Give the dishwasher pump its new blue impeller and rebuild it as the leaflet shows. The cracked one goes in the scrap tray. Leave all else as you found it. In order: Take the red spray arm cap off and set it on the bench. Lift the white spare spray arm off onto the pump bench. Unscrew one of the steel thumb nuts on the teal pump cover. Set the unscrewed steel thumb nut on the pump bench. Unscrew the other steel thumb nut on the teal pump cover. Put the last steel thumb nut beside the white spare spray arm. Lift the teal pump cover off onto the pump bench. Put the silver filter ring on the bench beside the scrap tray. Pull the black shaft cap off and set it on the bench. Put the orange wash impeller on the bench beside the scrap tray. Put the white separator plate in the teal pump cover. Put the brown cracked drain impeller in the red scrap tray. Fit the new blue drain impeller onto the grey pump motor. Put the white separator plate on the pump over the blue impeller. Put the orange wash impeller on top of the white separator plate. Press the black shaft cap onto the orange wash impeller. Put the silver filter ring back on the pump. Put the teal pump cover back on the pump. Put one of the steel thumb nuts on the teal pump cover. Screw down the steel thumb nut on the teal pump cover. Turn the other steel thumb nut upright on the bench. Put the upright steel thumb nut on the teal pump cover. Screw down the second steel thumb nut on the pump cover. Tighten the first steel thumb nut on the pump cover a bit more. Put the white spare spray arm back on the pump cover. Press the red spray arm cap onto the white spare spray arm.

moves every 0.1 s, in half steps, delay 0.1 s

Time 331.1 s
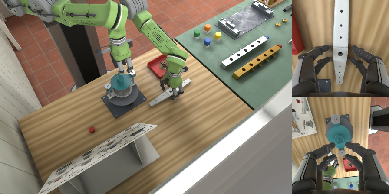C559 R474665386500600500437500578024t518480647i518520647m482520646r482480647e406615421 L528720392499600499557500418056t518536647i518464647m482464647r482536647e484637451

R516502516500388500500e513498502
R519504515498388499500e514498500
R517508514501390498500e513500502
R516512516501390498500e514504500
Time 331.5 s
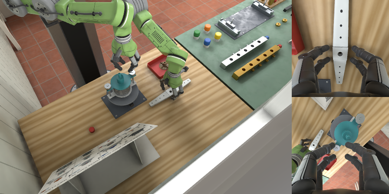C559 R478666389500600500400500507024t518480647i518520647m482520646r482480647e409615422 L528720392499600499557500418056t518536647i518464647m482464647r482536647e484637451

R517520514500394500500e513506502
R515532513498406499500e512516501
R512542511501426498500e509522501 Le502500497
R504550508501450498500
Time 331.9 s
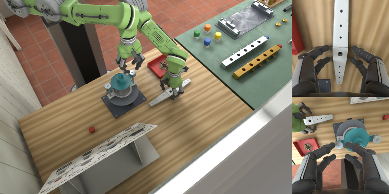C559 R482673392500600500418500443024t518480647i518520647m482520646r482480647e411617423 L528720392499600499557500418056t518536647i518464647m482464647r482536647e484638451

R501550503
R497540501
R496518499498500499500
hold
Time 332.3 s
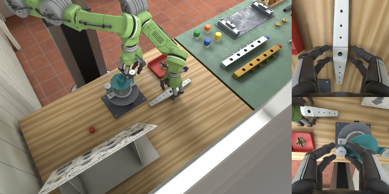C559 R482681392500600500424500435024t518480647i518520647m482520646r482480647e411621423 L529720392499600499557500418056t518536647i518464647m482464647r482536647e484638451

hold
R497496501501502498500t500503500i500497500m500498500r500503500
R496498499501504498500t500505500i500495500m500496500r500505500
R496498499500506500500t500505500i500495500m500496500r500505500
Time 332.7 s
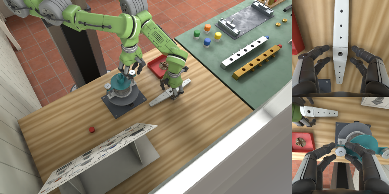C559 R482680392501600500424500435022t518481647i518519647m482519646r482481647e411621423 L529720392499600499557500418056t518536647i518464647m482464647r482536647e484638451

R496500499500506500500t500505500i500495500m500496500r500505500
R497500501500506500500t500505500i500495500m500496500r500505500
R496498502500506500500t500505500i500495500m500496500r500505500
R496498502500508500500t500505500i500495500m500496500r500505500
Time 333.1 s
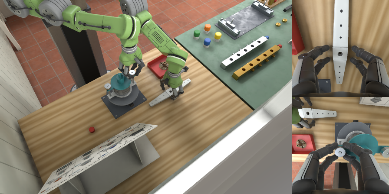C559 R482681392500600500421500439008t518489647i518513647m482513646r482487647e411622423 L529720392499600499557500418056t518536647i518464647m482464647r482536647e484638451

R497498501500514500500t500501500i500498500m500496500r500503500
R497498501500538500500i500500499m500495500r500500499
R496498499500564500500m500495500
R496500499500576500500t500504499i500496499m500497499r500504499
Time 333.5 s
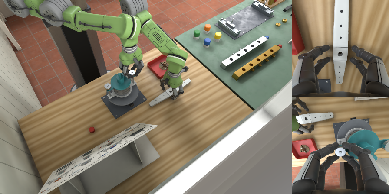C559 R482681392500600500407500463008t518488647i518512646m482510647r482489646e411623423 L529720392499600499557500418056t518536647i518464647m482464647r482536647e484638451

R497500501500578500500t500510496i500488496m500490495r500512496
R497498501500576500500t500514494i500482492m500483491r500519492
R497498501500576500500t500514493i500481491m500482491r500519491
R497498501500578500500
